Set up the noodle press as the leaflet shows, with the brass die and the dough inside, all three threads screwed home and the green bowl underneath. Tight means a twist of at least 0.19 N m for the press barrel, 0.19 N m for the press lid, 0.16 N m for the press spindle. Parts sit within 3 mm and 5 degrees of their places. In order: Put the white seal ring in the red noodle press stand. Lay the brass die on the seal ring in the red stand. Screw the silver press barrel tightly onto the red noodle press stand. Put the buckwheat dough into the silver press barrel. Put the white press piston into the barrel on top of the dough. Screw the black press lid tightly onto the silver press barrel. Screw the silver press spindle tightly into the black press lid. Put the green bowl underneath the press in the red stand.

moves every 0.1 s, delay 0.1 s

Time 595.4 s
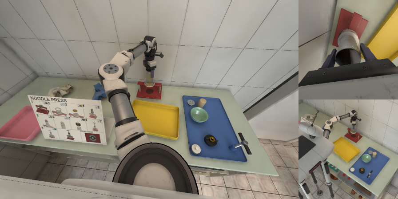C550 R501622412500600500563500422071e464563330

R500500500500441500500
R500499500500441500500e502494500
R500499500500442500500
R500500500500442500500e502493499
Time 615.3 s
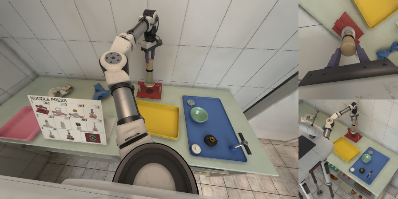C550 R501593412500600500436500423048e469553329

hold
hold
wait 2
R500503500
R500507499
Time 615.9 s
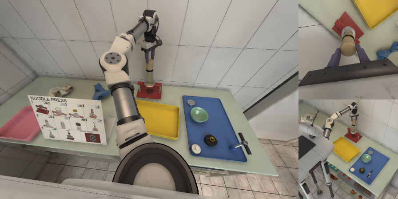C550 R501593412500600500436500423048e469553329

R500512499
R500515500
R500522500
R501527500
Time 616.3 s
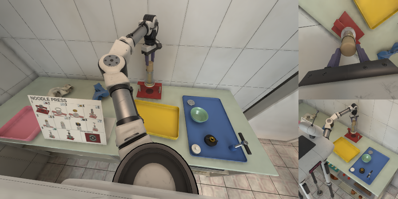C550 R501600412500600500436500423048e467556329

R500527500
R500522500e495508500
R499514500
R500509499500501500516
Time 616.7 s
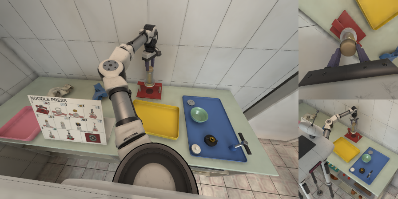C550 R501609412500600500436500423048e465561329

hold
R500501500500500500500
hold
hold
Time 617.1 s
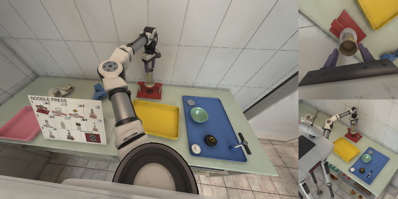C550 R501610412500600500436500423064e465561330

hold
R502491497
R506484491
R514490476
R522505461500500500493e475496486
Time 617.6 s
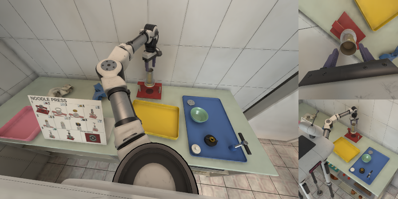C550 R504606408500600500436500423064e462559328

R528516450e472497484
R531519445e475500485
R532521443499500500493e480503488
R532522443e484504490
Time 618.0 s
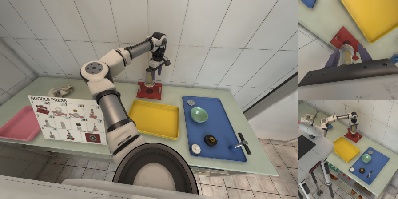C550 R516613387500600501436500423051e452559322

R532522443499500500493e489502493
R532522443e492502495
R532522443499500499494e498503499
R532522444e502504502
